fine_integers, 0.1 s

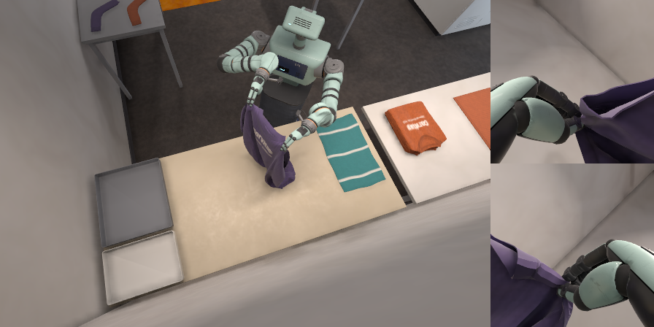R 581 -58 564, 70 -6 -71, 71 -5 70, 0, tips 15 37 103, 19 48 106, 5 44 104. L 714 155 555, 67 -23 -71, -67 23 -70, 0, tips 15 -43 102, 19 -50 107, 7 -43 104. Base. Camera 1140 145 1430, -32 -12 -94, -41 91 3
58131,-5757,56415,18173,16865,6914,0,1512,3747,10298,1931,4805,10598,527,4403,10430,71429,15532,55538,-14830,20819,-8582,0,1495,-4275,10160,1907,-5042,10677,650,-4329,10433,0,0,0

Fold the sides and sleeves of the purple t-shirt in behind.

57434,-6814,56878,18047,17047,6979,0,1785,6630,8547,1586,2355,9260,449,3528,9961,69628,15316,56086,-14996,20664,-8515,0,1692,-6716,8582,1615,-2293,9245,464,-3413,9840,-8,14,0
